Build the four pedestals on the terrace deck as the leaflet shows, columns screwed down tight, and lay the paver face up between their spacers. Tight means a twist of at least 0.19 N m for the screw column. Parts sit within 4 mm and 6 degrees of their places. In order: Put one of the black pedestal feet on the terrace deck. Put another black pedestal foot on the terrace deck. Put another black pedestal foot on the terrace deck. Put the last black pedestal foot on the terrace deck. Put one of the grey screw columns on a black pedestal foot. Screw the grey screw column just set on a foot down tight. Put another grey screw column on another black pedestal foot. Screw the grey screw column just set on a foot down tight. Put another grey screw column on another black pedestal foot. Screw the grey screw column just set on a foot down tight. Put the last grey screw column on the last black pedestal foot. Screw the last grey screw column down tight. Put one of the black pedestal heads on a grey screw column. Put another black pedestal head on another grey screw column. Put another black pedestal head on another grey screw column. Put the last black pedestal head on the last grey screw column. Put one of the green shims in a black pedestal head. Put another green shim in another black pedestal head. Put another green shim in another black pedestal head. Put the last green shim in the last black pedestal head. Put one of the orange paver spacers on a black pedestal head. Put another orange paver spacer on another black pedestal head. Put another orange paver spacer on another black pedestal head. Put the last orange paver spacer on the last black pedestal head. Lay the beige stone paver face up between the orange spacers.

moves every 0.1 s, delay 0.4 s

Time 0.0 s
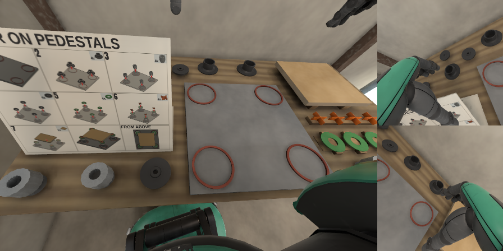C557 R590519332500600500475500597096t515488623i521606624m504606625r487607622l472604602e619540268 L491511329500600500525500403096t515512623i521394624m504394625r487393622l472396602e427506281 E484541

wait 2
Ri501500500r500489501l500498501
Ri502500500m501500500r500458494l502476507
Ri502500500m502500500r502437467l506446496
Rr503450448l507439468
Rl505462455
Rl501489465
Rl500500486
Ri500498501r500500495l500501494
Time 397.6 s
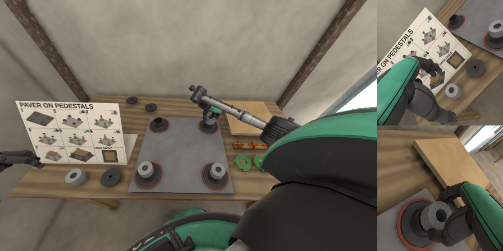C548 R534625384500600500592500539050t516513624i524578625m506579625r490542556l478542551e572572314 L389585283500600500470500405083t515502624i523404626m506404625r490460566l479461559e382531177 E472545

Rt500499500i500501500m500501500
R500501499t500499500i500501500m500501500
Rt500499500i500502500m500502500
R500500500500500500500t500498500i500502500m500502500
Rt499492500i499508500m500509500r500500503l500499503
R500499499t499489500i499512500m500512500r500499503
Rt499492500i500509500m500508500r500498507l501498506
Rr500499504l500499503
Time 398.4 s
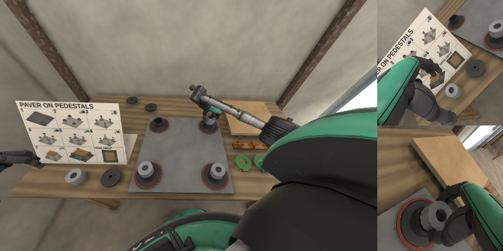C548 R534625384500600500593500538055t516511625i524581626m506581625r490542556l478542551e572572314 L389585283500600500470500405083t515502624i523404626m506404625r490460566l479461559e382531177 E472545

Rl500500503
Rr500500502l500500502
R500499500500499500500t500501500
R500499500500496500500r500500502
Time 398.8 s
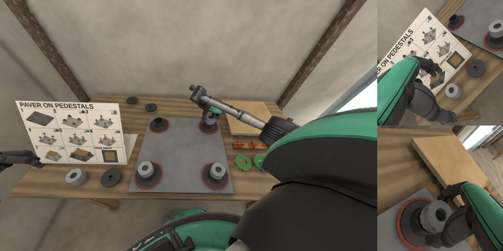C548 R534625384500600500593500538076t515501625i524592626m506592625r490541560l478541554e572572314 L389585283500600500470500405083t515502624i523404626m506404625r490460566l479461559e382531177 E472545

R500500500500492500500r500500503l501499502e509495500
R500500500500485500500
R500499500500478500500
R500500499500473500500
R500500499500470500500
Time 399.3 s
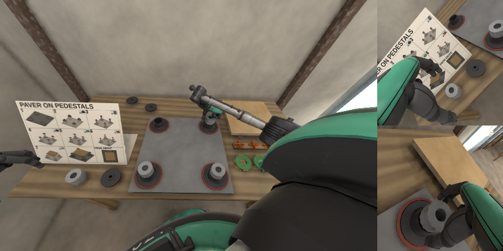C548 R534625384500600500592500540076t515501625i524592626m506592625r490541564l478540558e573572314 L389585283500600500470500405083t515502624i523404626m506404625r490460566l479461559e382531177 E472545

R500500499500469501500
R500499500500468501500
R500499500500468500500
R501499500500468500500
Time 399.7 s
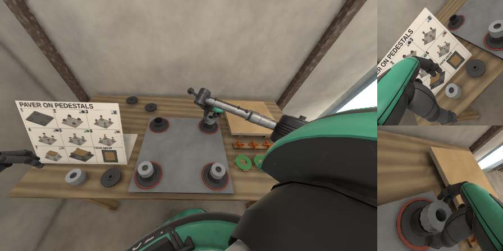C548 R534625384501600500576499565076t515501625i524592626m506592625r490541566l479539560e581569312 L389585283500600500470500405083t515502624i523404626m506404625r490460566l479461559e382531177 E472545

R500500500500468501500
R500500501500468501500
R500500500500468501500
R501499500500469501500
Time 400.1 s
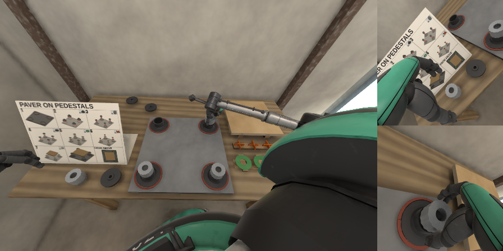C548 R534624384501600500538500592076t515501625i524592626m506592625r490541566l479539560e592562308 L389585283500600500470501405083t515502624i523404626m506404625r490460566l479461559e382531177 E472545

R501499500500469501500
R501500500500468501500
R501500501500468500500
R500500501500468500500
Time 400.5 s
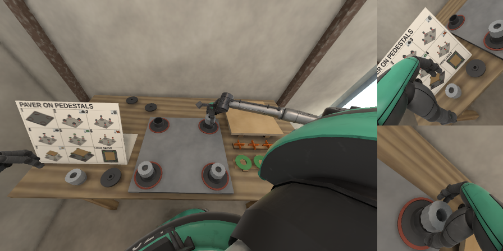C548 R534625384501600500491500600076t515501625i524592626m506592625r490541566l479539560e599554305 L389585283500600500470500405083t515502624i523404626m506404625r490460566l479461559e382531177 E472545

R500499501499469501500
R501499501499469501500
R500499501500468501500
R500499501500467501500
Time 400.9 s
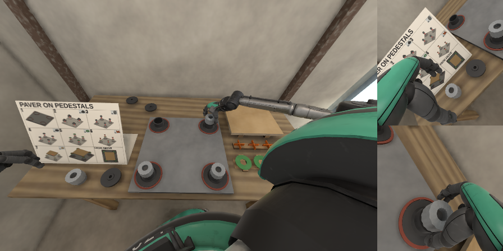C548 R534625383501600500447500585076t515501625i524592626m506592625r490541566l479539560e602548305 L389585283500600500470501405083t515502624i523404626m506404625r490460566l479461559e382531177 E472545

R500499501500467501500
R500500500500468500500e480513513
R500501500500468500500
R500500500500468500500
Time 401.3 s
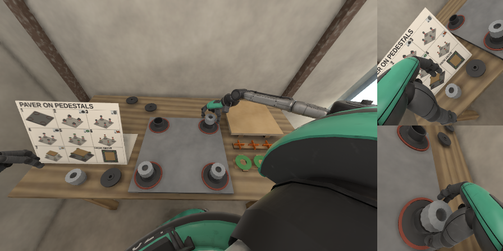C548 R535625383500600500415500552076t515501625i524592626m506592625r490541566l479539560e600551306 L389585283500600500470500405083t515502624i523404626m506404625r490460566l479461559e382531177 E472545

R499500500500468500500
R499499500501468499500
R500500500500468499500
R501500500500468499500
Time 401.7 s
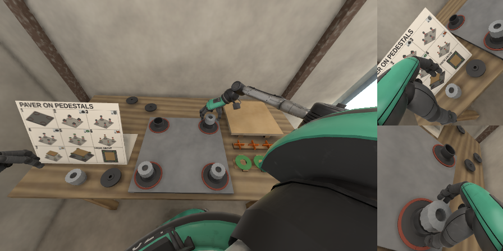C548 R535625384500600500400500507076t515501625i524592626m506592625r490541566l479539560e591557312 L389585283500600500470500405083t515502624i523404626m506404625r490460566l479461559e382531177 E472545

R500500500500471499500
R500500500500475499500
R500500500500482499500
R501500500500488499500
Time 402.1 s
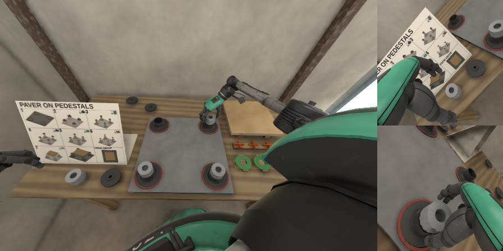C548 R534625384499600500408499461076t515501625i524592626m506592625r490541566l479539560e578560319 L389585283500600500470500405083t515502624i523404626m506404625r490460566l479461559e382531177 E472545

R501500500500494499500
hold
hold
Rt500502500i500499500m500497500
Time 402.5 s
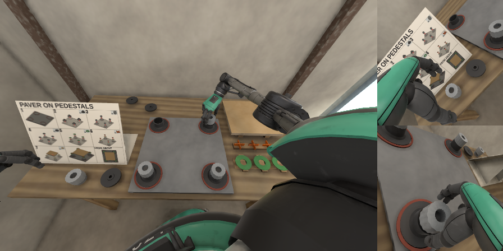C548 R534625384499600500428499430076t515501625i524592626m506592625r490541566l479539560e565558325 L389585283500600500470500405083t515502624i523404626m506404625r490460566l479461559e382531177 E472545

Rt500504500i500497500m500495500
Rt500504500m500495500
Rt500504500i500497500m500495500
Rt500504500i500497500m500495500
Rt500504500i500497500m500495500
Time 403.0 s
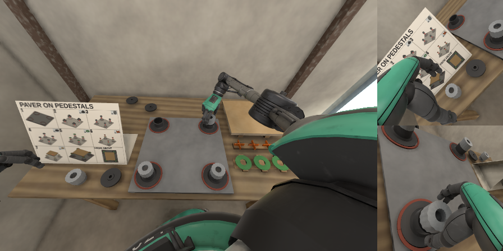C548 R534625384500600500432499427074t515502625i524592626m506591625r490541566l479539560e562557326 L389585283500600500470500405083t515502624i523404626m506404625r490460566l479461559e382531177 E472545

Rt500504500i500497500m500495500
Rt500504500i500497500m500495500
Rt500504500i500497500m500495500
Rt500504500i500497500m500499500
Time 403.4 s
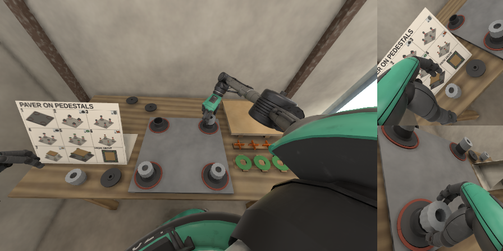C548 R534625384500600500432500427064t515507625i524588626m506584625r490541566l479539560e562557326 L389585283500600500470500405083t515502624i523404626m506404625r490460566l479461559e382531177 E472545

Rt500499500i500496500
Ri500496500
Ri500496500
Ri500495500
Ri500494500
Rt501508499i499496499m500496499r500500499l500500499
Rt501522497i499492498m500490497r500500497l500500498
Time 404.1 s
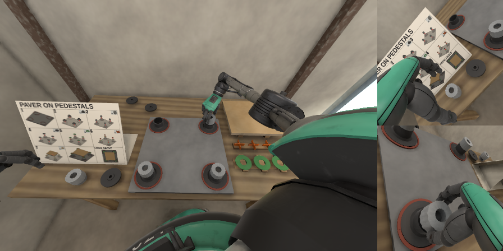C548 R534625384500600500432500427055t515510625i524581626m506580626r490541566l479539560e562557326 L389585283500600500470500405083t515502624i523404626m506404625r490460566l479461559e382531177 E472545

R501501500500503500500t502533493i498486497m500485496l500500497
R500501500500506500500t503534493i498484497m500485496r500500497l501500497
R500501500500510500500t503534493i498482497m499483496r500500497
R500502500500513500500l501501498
R501502500500516500500t504534492r500500497l500500498
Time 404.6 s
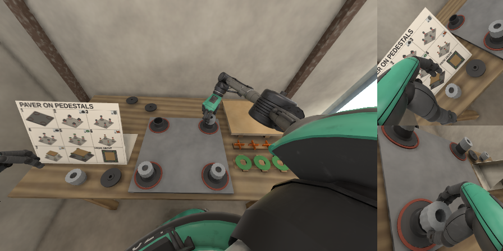C548 R534625384500600500432500427051t515512624i524578625m506578625r490541564l479539558e562557326 L389585283500600500470500405083t515502624i523404626m506404625r490460566l479461559e382531177 E472545

R501502500500518500500l500500498e526502490
R501502500500519500500r500500497l500500498
R501502500500520500500
R501502500500520500500r499501497l500501498
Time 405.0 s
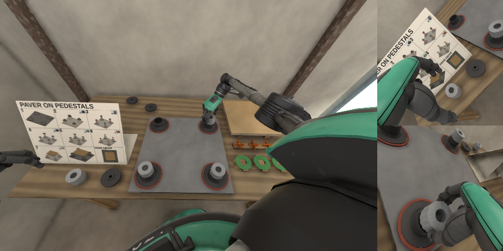C548 R534625384500600500421500439050t514512624i524577625m506577625r490541561l480540555e567559325 L389585283500600501470501405083t515502624i523404626m506404625r490460566l479461559e382531177 E472545

R501502500500519500500
R501502500500519500500
R501502500500520500500
R501503499500520500500r500502499l500501499
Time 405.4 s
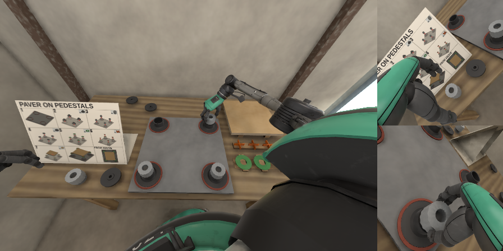C548 R534625384500600500407500463050t514513624i524578625m506578625r491540558l479540553e577559320 L389585283500600500470501405083t515502624i523404626m506404625r490460566l479461559e382531177 E472545

R501503499500519500500
R501503499500519500500
R501503499500519500500
R501503499500519500500
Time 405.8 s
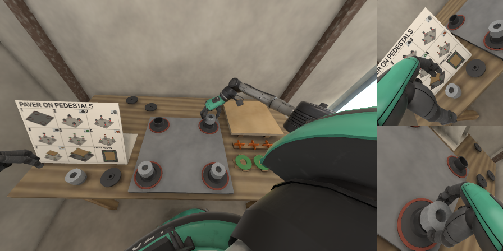C548 R534625384500600500400500491050t514513624i524578625m506578625r490541557l479540552e586559315 L389585283500600500470501405083t515502624i523404626m506404625r490460566l479461559e382531177 E472545

R501503499500519500500
R501503499500519500500
R501503499500520500500
R500503499500520500500
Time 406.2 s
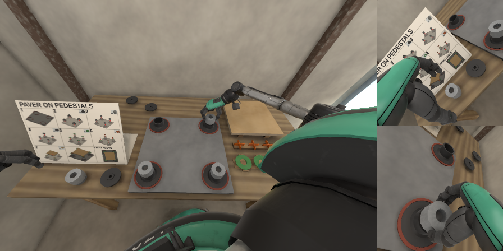C548 R534625384500600500402500518050t514513624i524578625m506578625r490543556l478541551e593557311 L389585283500600500470501405083t515502624i523404626m506404625r490460566l479461559e382531177 E472545

R500503499500519500500
R500502499500519500500
R501502499499519499500
R501502499499519499500
